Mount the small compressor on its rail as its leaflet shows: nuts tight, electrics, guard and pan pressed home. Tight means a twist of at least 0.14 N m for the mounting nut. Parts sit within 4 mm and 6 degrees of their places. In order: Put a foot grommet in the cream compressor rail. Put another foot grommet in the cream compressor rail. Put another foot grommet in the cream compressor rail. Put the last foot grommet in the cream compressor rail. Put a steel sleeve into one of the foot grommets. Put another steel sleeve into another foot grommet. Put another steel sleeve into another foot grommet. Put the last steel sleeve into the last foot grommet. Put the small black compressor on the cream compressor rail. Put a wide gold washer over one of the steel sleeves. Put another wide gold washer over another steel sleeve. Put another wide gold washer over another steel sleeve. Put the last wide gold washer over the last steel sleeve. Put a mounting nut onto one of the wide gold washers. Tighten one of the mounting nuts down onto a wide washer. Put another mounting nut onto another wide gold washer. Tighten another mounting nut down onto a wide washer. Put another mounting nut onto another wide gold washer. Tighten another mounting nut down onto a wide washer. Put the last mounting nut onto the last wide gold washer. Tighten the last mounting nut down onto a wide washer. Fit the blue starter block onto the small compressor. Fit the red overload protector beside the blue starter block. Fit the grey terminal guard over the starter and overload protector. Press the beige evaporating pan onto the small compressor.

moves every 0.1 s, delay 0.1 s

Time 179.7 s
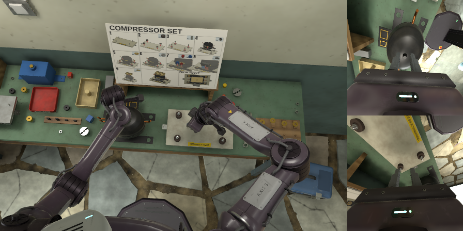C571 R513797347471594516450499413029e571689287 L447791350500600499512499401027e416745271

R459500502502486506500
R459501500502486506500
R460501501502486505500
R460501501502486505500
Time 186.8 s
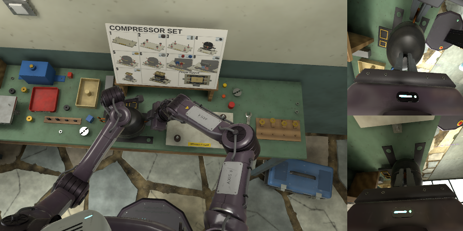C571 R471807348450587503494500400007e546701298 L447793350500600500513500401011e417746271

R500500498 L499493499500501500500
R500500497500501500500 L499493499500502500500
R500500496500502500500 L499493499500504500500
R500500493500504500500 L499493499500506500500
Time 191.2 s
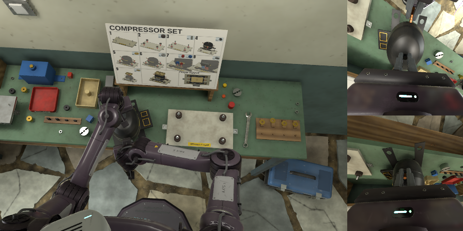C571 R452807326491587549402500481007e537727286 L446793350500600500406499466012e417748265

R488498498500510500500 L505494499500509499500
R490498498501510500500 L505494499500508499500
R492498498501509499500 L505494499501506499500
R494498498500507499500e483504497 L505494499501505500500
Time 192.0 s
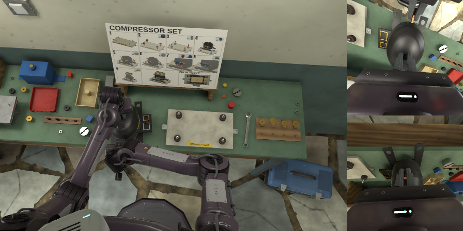C571 R447807325497587550400499495007e530731284 L446793350500600500402499479012e417748264

L501497500
R500499499500502499518 L499499501500500499515
hold
L499500501
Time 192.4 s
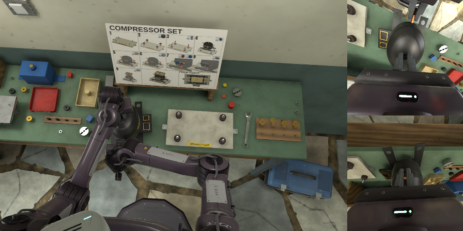C571 R447807325497587550400499495007e529731284 L446792350500600500402500479019e418748265

L499500500500500500500
hold
R500499498
hold
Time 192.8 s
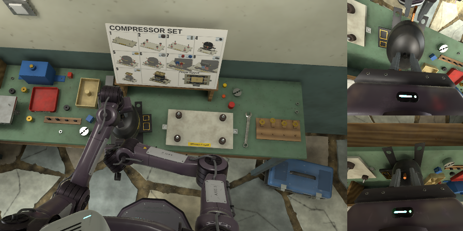C571 R447807325498587550400500497025e529732283 L445793351500600500402500479026e418748265

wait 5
L501499498
hold
L501500499
hold
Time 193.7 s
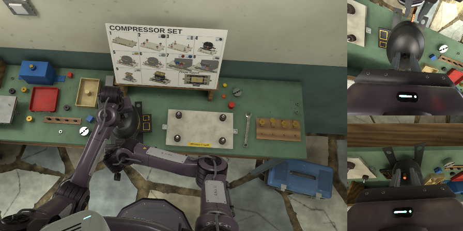C571 R447807325499587550400500497025e529732283 L446793350500600500402500479026e418748265

hold
R501491495 L500499499500497500500
R501482490 L500499499500493500500
R503478487500498500500 L501498498500489500500
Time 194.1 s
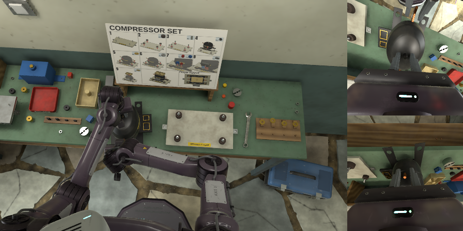C571 R447804324498587550400500497025e530733281 L446793351500600500403500476026e418748265

R505478488500495500500 L501498498500486500500
R510487494500490500500 L500499499501485500500
R514498500499486499511 L500500499500484500500
R516503504499485499500e525477515 L500500499500484500500
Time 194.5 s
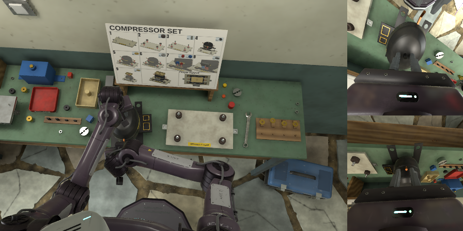C571 R451797321493587549401500485025e538732281 L446793350500600500411500455026e418748266

R516504505499484500522e526474515 L500499500500485500500
R516504504498484500500 L500499499500485500500
R516504503498484499532 L500499498500485500500
R516504503499483499500 L499499498500485500500
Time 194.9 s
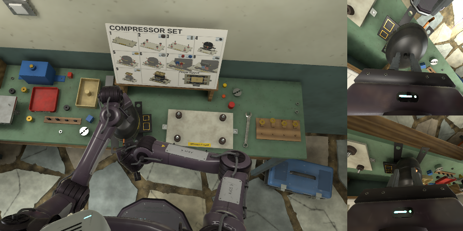C571 R457799323484588545406500465040e546724285 L446793351500600500422500437026e417748266

R516504503499483500514 L499499498500485500500
R516504504499484500500e519483501 L500499499500484501500
R516504505499484500511e516484501 L500499499500484501500
R514505508499484500500e511487502 L499499499500485500500
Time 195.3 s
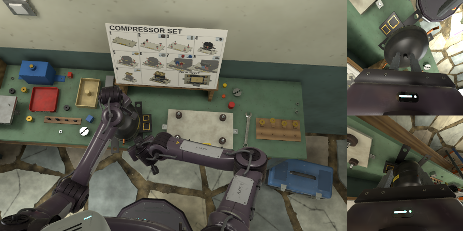C571 R465801325472589537421501439076e558715286 L446793350500600500442500419026e417747268

R510505511499484499511 L499499499500485500500
R507505514499484499500 L499499499500485500500
R505505516500484499511 L499499499500485500500
R505506516500484499500 L500499499500485500500
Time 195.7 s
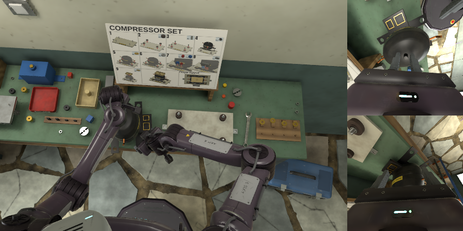C571 R469804331465590528438500421098e559711288 L445793351500600499463499407026e417747269

R505505516500484499500 L500499498500485500500
R506505515499484499500 L499499498500485500500
R506505515499484500500 L499499499501484500500
R506506515500484500500 L500499499501484500500
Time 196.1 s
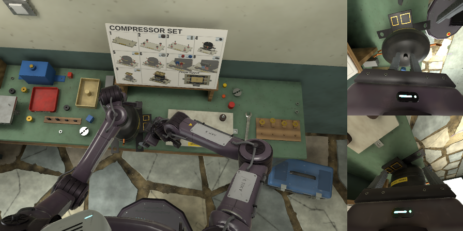C571 R472807338460590517460500408102e555709291 L445793350500600500486500401026e416746270

R506506515500484499500 L500500499500485500500
R506506516500485499500e477493513 L499499499500485500500
R505506516500484499500 L499499498500485500500
R501509516500484499500 L499499498500485500500
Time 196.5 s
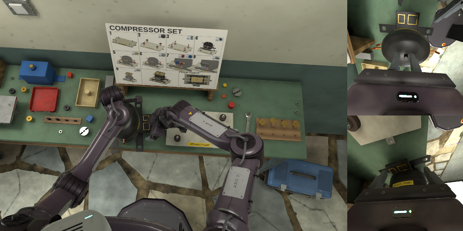C571 R475810346458591507484500401102e547706296 L446793351500600500511500401026e417745271

R497513514500485499500 L499499499500485500500
R494511512500488500500 L499499499500488500500
R493509508500492500500 L499499499500492500500
R496505503501496500500 L500499498500496500500
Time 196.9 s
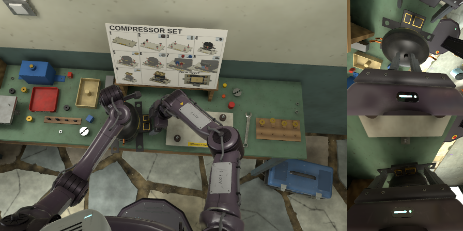C571 R473816353458591497505499400102e531708299 L445793351500600500530500405026e417745272

hold
hold
R501499498500500500500
hold
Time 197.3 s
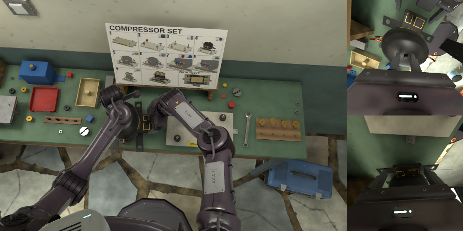C571 R473816353458591497508500400102e530709299 L445793350500600500532500405026e417745272

hold
hold
hold
R500498497
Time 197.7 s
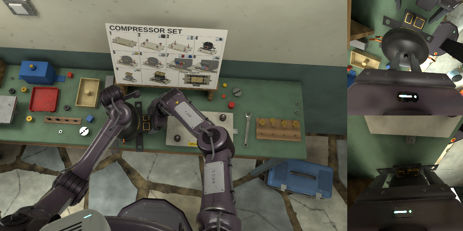C571 R473817353458591497508500400102e530709299 L445793350500600500532500405026e417745272

hold
R501498498
L499499499
hold
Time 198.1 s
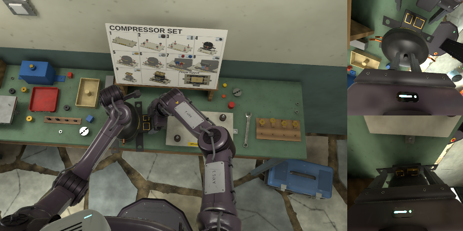C571 R473816353458591497508500400102e530708299 L445793350500600500532500405026e417745272

hold
R498503495
R497506493
R497506494 L500499498
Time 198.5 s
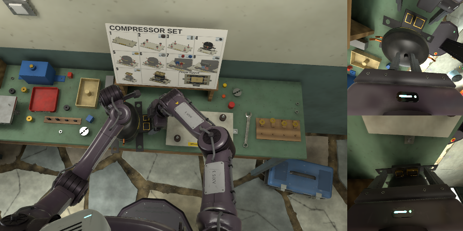C571 R472818352458591496508500400102e530709298 L445793350500600500532500405026e417745272

R498505497
R497507498 L500499498
R495508498 L500499498
R496507498
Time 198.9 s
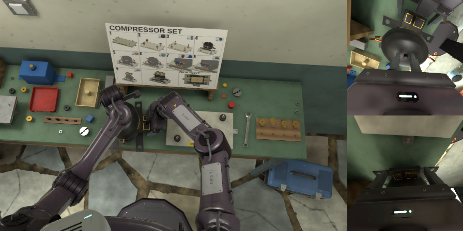C571 R470822351458591496508500400102e526712297 L445793350500600500532500405026e417745272

R497505498 L500500498
R499502497
hold
hold
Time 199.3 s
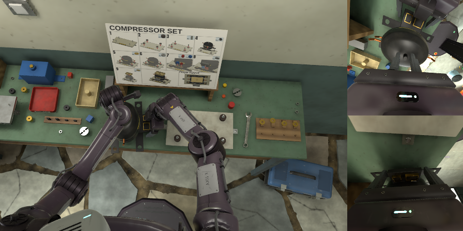C571 R469823351458591496508500400102e524713297 L445793350500600500532500405026e417745272

hold
R500499498500500500460 L500499499500500500474
R500499498500500500460
R500499498500500500460
hold
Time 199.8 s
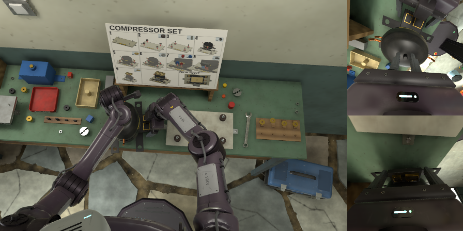C571 R469823351458591497508500400102e523713297 L445793350500600500532500405021e417745272

hold
R501499498500500500460
R501499498500500500490
R501499498500500500490
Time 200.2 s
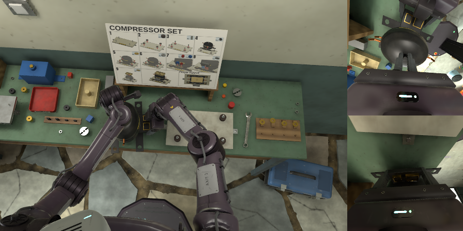C571 R469823352458591497508500400084e523713297 L446793350500600500532500405011e417745272

R501499498500500500490
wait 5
Le502502496
hold
Le502503495
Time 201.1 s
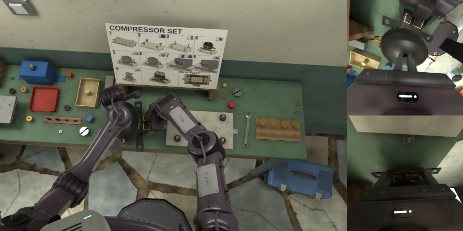C571 R469823352458591497508500400084e523713297 L446793350500600500532500405011e417746270

L499498499
L499497499
L499495499e502500498
L499493499e501500499
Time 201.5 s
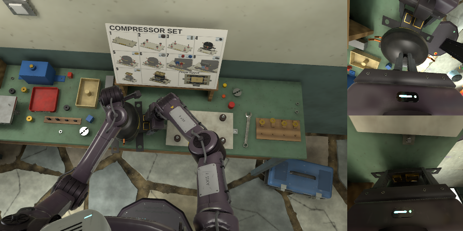C571 R469823352458591497508500400084e524713297 L446793350500600499532500405011e416747268

L499492499
R501499495500502499500 L499492499500501499500
R501499494500504499500 L499492499500503499500
R501499491500506500500 L500492499501506500500
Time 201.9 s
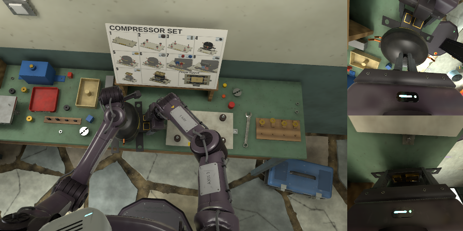C571 R469823351458591498506500400084e526713297 L445793350500600499530499405011e416747267

R502499489500509500500 L500492500501508500500
R501499487499512500500 L500492500500510500500
R501499486499514500500 L500492501501512500500
R501499485499515500500 L501492501501513499500
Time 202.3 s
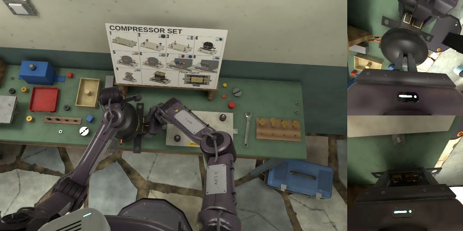C571 R469823348458591503495501400083e532714296 L445793349500600499519499402012e416747267

R501499485499515500500 L501492502500513499500
R500498485499515500500 L501492502501513500500
R499498485499515501500 L501492502501513500500
R499498486499514501500 L501492502501513500500
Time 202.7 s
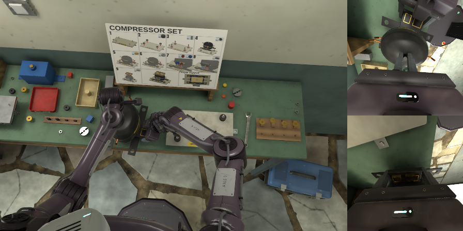C571 R468823343460591512473501404084e542717292 L445793349500600499497499400012e416748265

R499498486499515501500 L501492502501514499500
R498498486499515501500e506505495 L501492502501513499500
R497498487499515501500 L501492502501513500500
R496498487499515500500 L501492503501513500500
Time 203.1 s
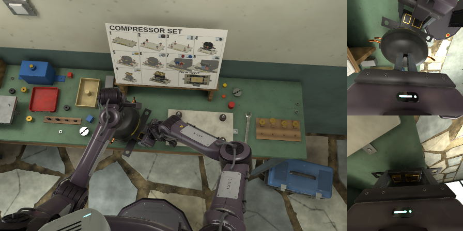C571 R466823339463591520455501411084e546719289 L445793349500600499477499403012e416748264

R495499486499515500500 L502492503501513500500
R495499486499515501500 L502492502501513500500
R494499486499515501500 L502492502501513500500
R494499487499515501500 L502492502501513500500
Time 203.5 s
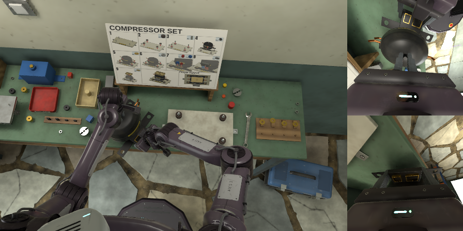C571 R464823335467591527439501421084e547722287 L445793349500600499459499409012e417748264

R493499487499516501500 L502492502501513500500
R492499487499515500500 L503492502501513499500
R492499487499515500500 L502492502501513499500
R491499487499515501500e491508497 L502492501501513500500
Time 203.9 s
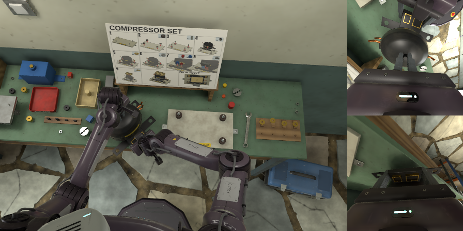C571 R461823332472591532426501433084e545725285 L445793350500600499444499417012e417748264

R491499488500515501500 L503492501501514500500
R491499489500514501500 L503492501501513500500
R490499489499515501500 L503492501501513500500
R489499489499516501500 L503492501501513500500
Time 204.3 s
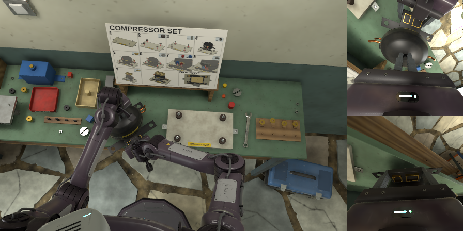C571 R457823329480591537413501451084e541729283 L445793350500600499427499432012e417749263

R488499490499516501500 L503492501501513500500
R488499490499515501500 L503492500501513499500
R488499491500515501500 L503492500500513499500
R487499491499515502500 L503492500500513500500
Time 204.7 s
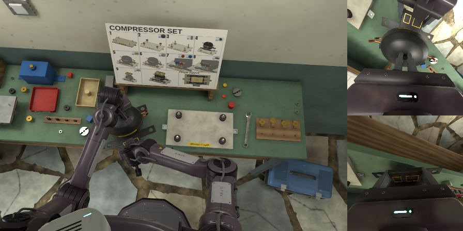C571 R453823327488591540406502467084e536733281 L445793350500600500416500445012e418749263

R487499492500515502500 L503492501501514500500
R486499492500516502500 L503492500501514500500
R486499492500516502500 L502492499500513499500
R485499494500516502500 L502493500501513499500
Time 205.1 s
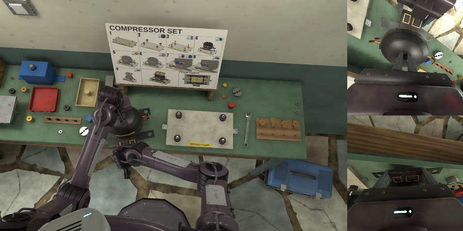C571 R448823326496590542401502487084e528737277 L445793350500600499406500465012e419749263

R486499495499515502500e476505495 L503493500501512500500
R488499495499513502500 L503493499500511500500
R489499496500511502500 L502493500501509500500
R491499496501509502500 L503493499501506500500
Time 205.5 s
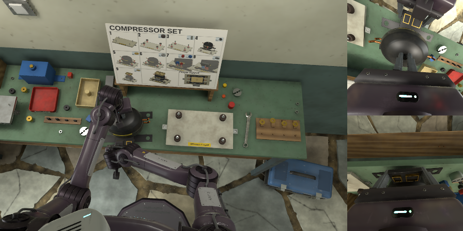C571 R445823326503591542400502503084e521739275 L445793350500600500402500480011e419749263

R492498496500508502500 L503493499500505500500
hold
hold
hold
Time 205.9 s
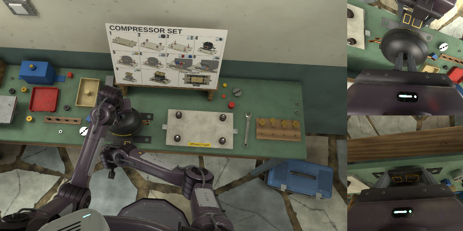C571 R443823326505591542400502508084e518739275 L445793350500600499401500485011e419749263

hold
R498499497 L500496500
R497499499 L498499501
hold
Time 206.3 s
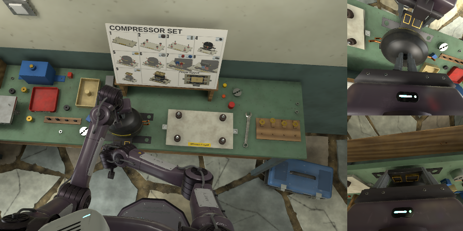C571 R443823326505591542400502509084e517739275 L445793350500600499401500485011e419748264

R498499499501501502518 L498500501501500500515
hold
R498499499
hold
